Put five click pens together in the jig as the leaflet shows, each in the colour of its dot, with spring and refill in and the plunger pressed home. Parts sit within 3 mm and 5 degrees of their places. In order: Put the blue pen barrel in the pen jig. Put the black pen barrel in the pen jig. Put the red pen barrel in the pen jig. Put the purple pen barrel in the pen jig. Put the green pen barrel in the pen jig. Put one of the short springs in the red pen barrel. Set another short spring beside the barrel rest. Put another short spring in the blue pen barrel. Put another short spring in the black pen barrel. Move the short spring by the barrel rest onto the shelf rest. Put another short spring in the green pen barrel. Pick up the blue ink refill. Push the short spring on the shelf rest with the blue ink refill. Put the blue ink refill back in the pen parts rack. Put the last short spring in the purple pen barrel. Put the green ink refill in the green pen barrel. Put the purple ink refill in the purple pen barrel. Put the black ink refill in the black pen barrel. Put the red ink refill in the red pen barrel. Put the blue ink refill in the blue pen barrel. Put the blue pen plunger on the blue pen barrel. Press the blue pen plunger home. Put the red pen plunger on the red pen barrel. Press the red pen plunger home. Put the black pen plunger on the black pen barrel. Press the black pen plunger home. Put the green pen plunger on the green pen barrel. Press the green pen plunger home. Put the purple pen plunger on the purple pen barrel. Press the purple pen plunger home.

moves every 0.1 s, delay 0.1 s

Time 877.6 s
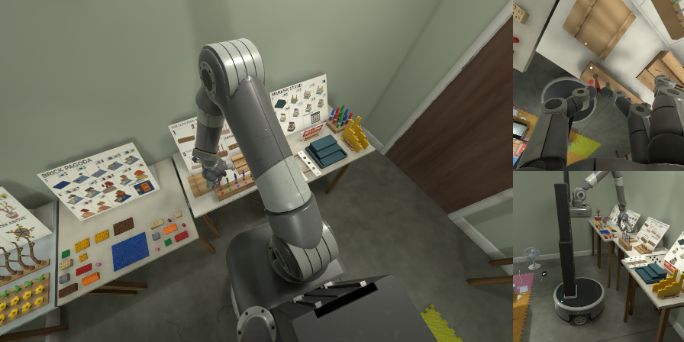C558 R453713372499599514546488588006t500484676i530603673m500514678r470594677e489554340 E480558

Rt500498500i500516489r500517490
Ri500511492m500501500r500516489
Ri500506495r500514489
Ri500508493r500512491
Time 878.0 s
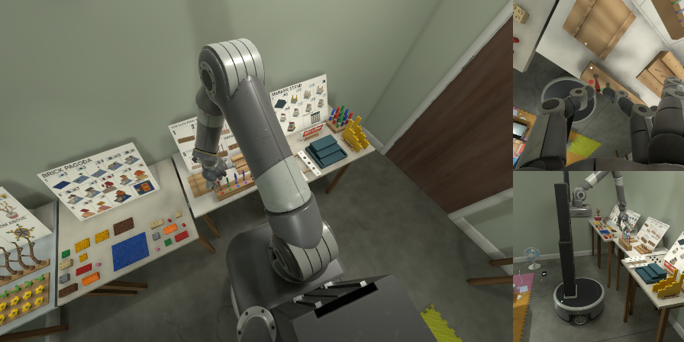C558 R453713372499599514546488588013t500481676i530616664m500518678r470612667e489554340 E480558

hold
hold
hold
hold
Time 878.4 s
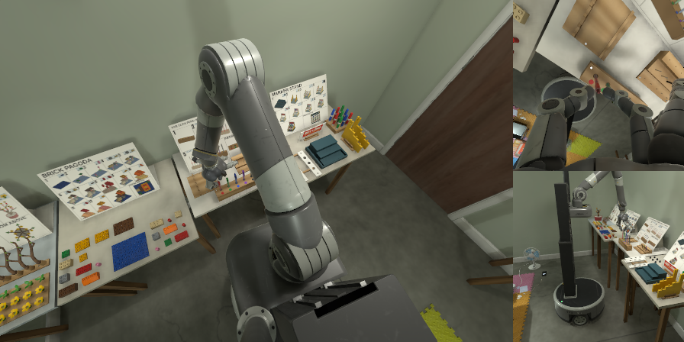C558 R453713372499599514546488588014t500481676i530623659m500518678r470624657e489554340 E480558

Ri500501499
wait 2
R500493500r500500499
R501486501
R506484508r500501499
R511486516
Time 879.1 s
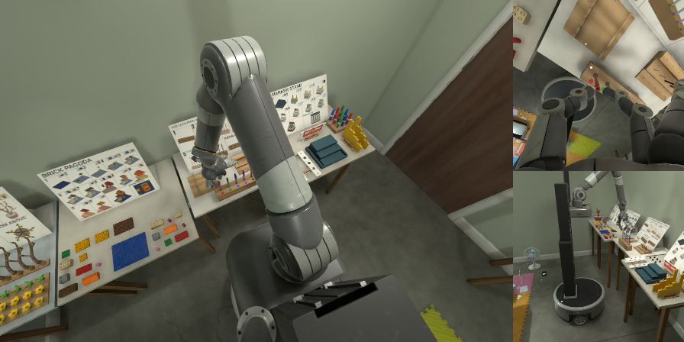C558 R453711372499599514546488588014t500481676i530625657m500518678r470623659e491552339 E480558

R515492523r500503497
R517499527r500504496
R517502527
R516502527
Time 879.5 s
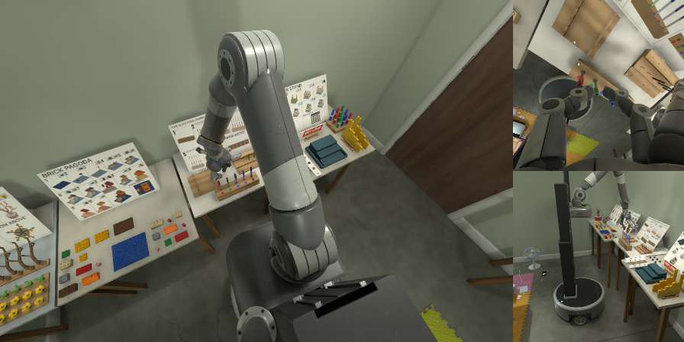C558 R459706381499599514546488588014t500481676i530625657m500518678r470621660e498551342 E480558

R516501526e520507514
R517501526
R519502525
R518503524500500501500
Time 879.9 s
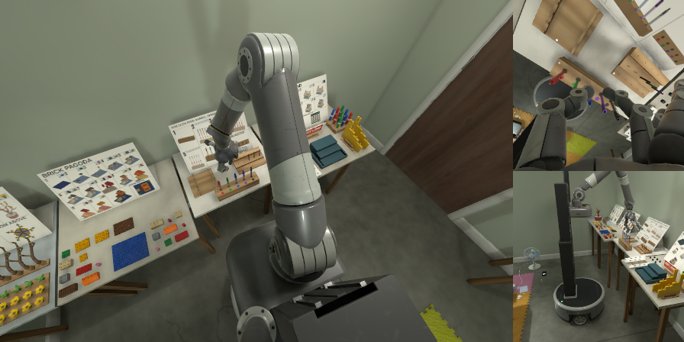C558 R466707393499599513546489588014t500481676i530625657m500518678r470621660e507555348 E480558

R517504525
R517505526
R515508525
R514512524
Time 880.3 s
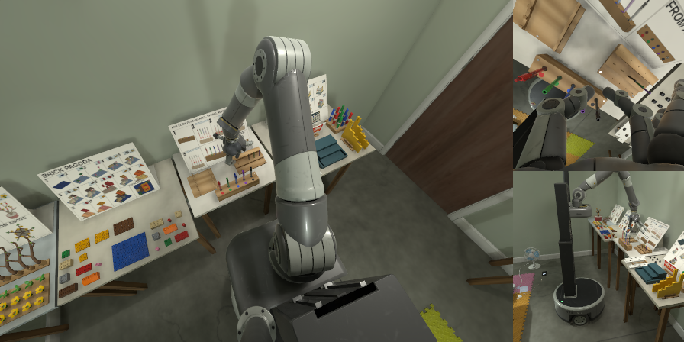C558 R473709404498599513546489588014t500481676i530625657m500518678r470621660e514559353 E480558

R515515524
R516517524
R516519523
R515520521
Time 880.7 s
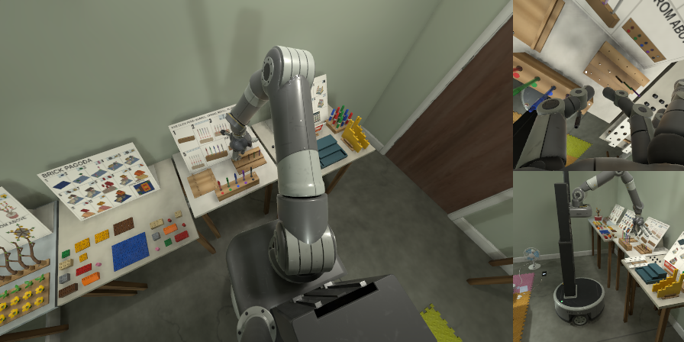C558 R480715415498599513546489588014t500481676i530625657m500518678r470621660e518567359 E480558

R514520519
R513518518
R510516515
R508514512
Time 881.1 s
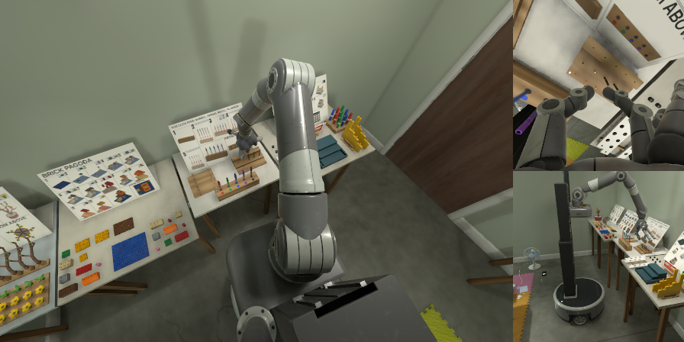C558 R486724424498599513546490588014t500481676i530625657m500518678r470621660e522577364 E480558

R506511508
R504509506e505510504
R501505503
R500502501
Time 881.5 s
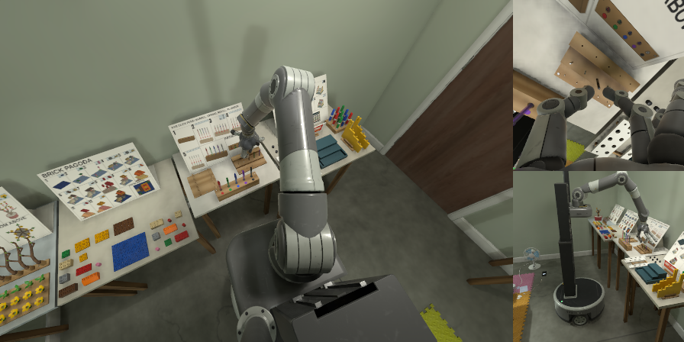C558 R489729428498599513546489588014t500481676i530625657m500518678r470621660e524583367 E480558

hold
hold
hold
hold
hold
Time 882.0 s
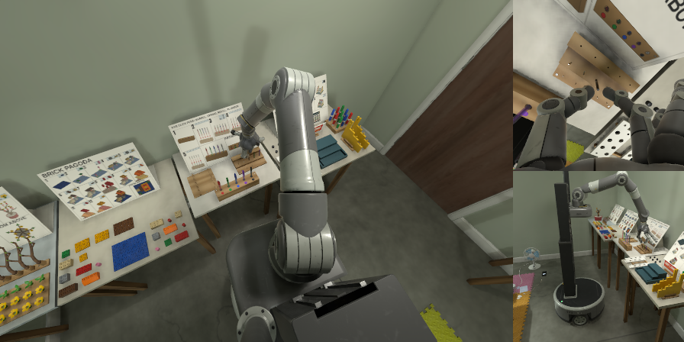C558 R489730428498599513546489588014t500481676i530625657m500518678r470621660e524583367 E480558

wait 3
R500504500e500504500
R500510500e500510500
R500513500e500513499
R500509500e500509499
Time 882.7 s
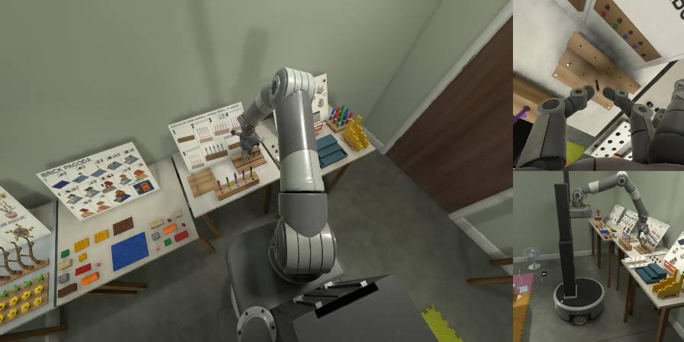C557 R489730428498599513546489588014t500481676i530625657m500518678r470621660e524584367 E480558

hold
hold
hold
hold
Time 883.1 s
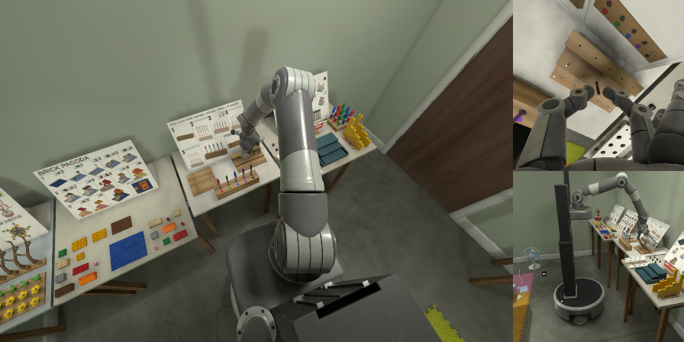C558 R489729428498599513546489588014t500481676i530625657m500518678r470621660e524583367 E480558

hold
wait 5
Rt500505500m500494500r500504497
hold
Rt500505500m500494500
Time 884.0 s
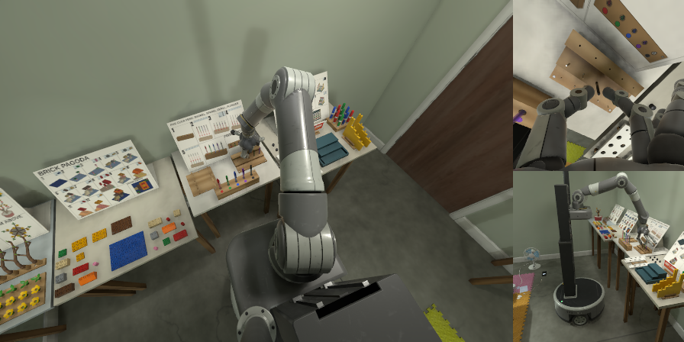C558 R489730428498599513546489588012t500481676i530625657m500517678r470622660e524583367 E480558

Rt500505500m500494500
Rt500505500m500494500
Rt500502499m500496498
Rt500504498i500495504m500492496r500495504
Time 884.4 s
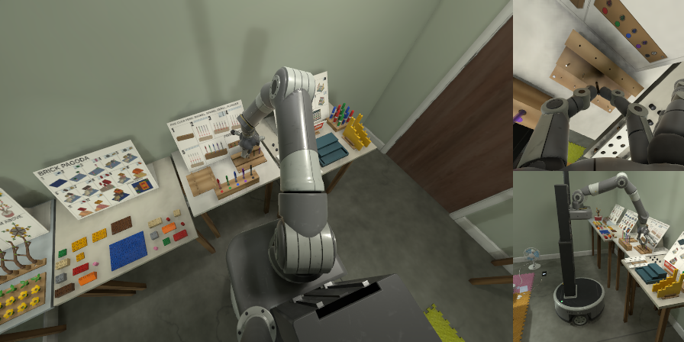C558 R489729428498599513546489588002t500486676i530625657m500511679r470625657e524583367 E480558

Rt500505497i500493506m500490495r500493506
Ri500493506m500491496r500493506
Rt500507497i500492506m500490496r500492506
Ri500492506r500492506
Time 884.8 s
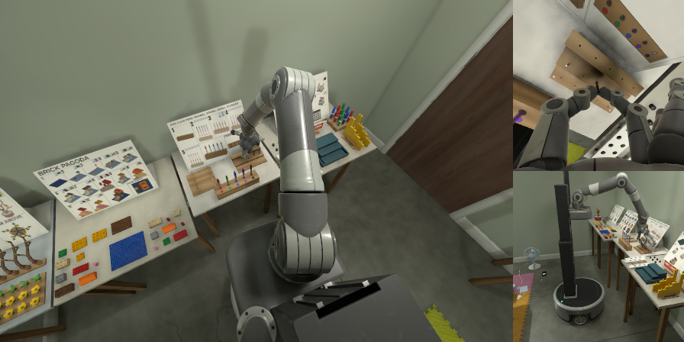C558 R489730428498599513546489588001t500486676i530619662m500510678r470619662e524583367 E480558

Ri500492506r500492506
Ri500492505r500492505
Ri500492505r500492505
Ri500492505r500492505
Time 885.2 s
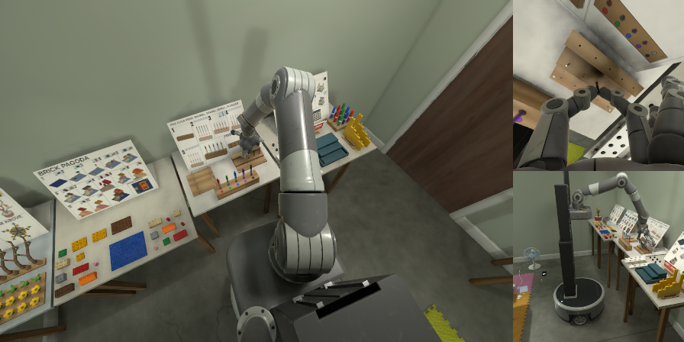C558 R489730428498599513546489588001t500486676i530610669m500510678r470610669e524583367 E480558

Ri500492505r500492504
hold
hold
Rr500495502
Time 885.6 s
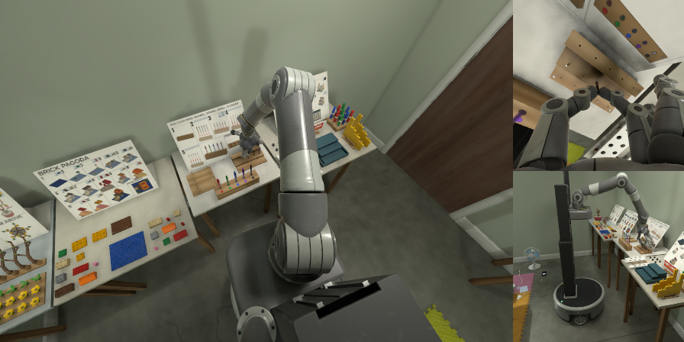C558 R489730428498599513546489588001t500486676i530600674m500510678r470600674e524583367 E480558

hold
R500499500
R500493500e500493500
R500484500e500484500
R500479500e500480500
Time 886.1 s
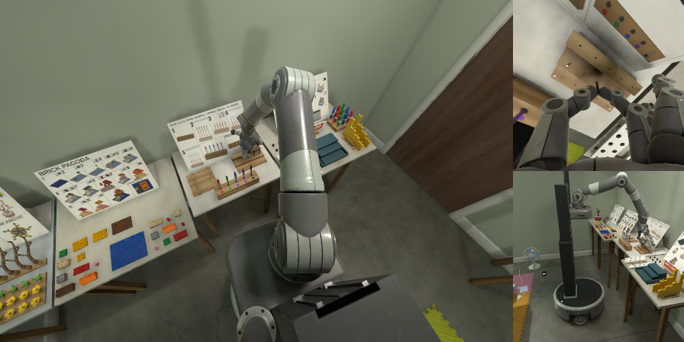C558 R489729428498599513546489588001t500486676i530599675m500510678r470595676e524584367 E480558

R500482500e500482501
R500488500e500488501
hold
hold
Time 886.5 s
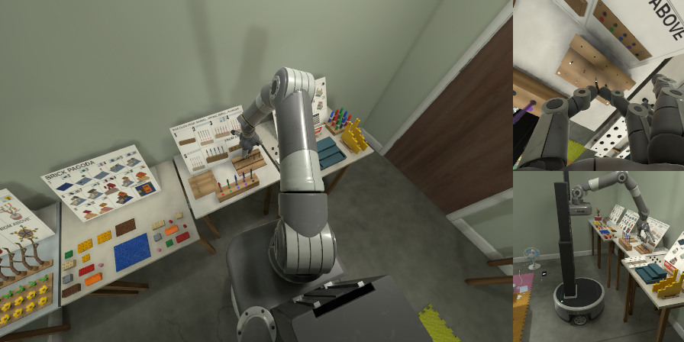C557 R489730428498599513546489588001t500487676i530599675m500510678r470595676e524584367 E480558

hold
hold
hold
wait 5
R500494498
